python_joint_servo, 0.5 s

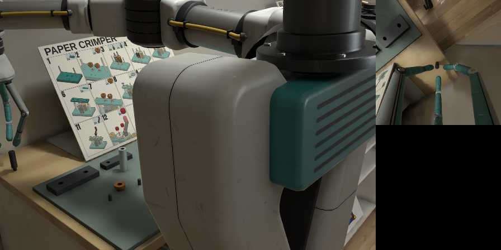R joints 96 8 -93 52 93 -89 18, 756 -46 79, 0 0 -100, 89 45 0, 30, tips 0 -21 199, 18 11 199, -18 11 199. Torso joints 302. Base. Camera -132 271 485, 64 -66 -40, -72 -69 -1
arm.servo_j([1.684, 0.137, -1.615, 0.911, 1.623, -1.561, 0.310])
arm.gripper.move(0.030)
arm.move_thumb(0.000, -0.021, 0.199)
arm.move_index(0.018, 0.011, 0.199)
arm.move_middle(-0.018, 0.011, 0.199)
torso.move(0.302)
base.move(0.000, 0.000, 0.000)

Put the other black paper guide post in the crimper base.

arm.servo_j([1.646, 0.138, -1.622, 0.925, 1.592, -1.535, 0.228])
arm.gripper.move(0.029)
arm.move_thumb(0.000, -0.020, 0.199)
arm.move_index(0.019, 0.011, 0.199)
arm.move_middle(-0.019, 0.012, 0.199)
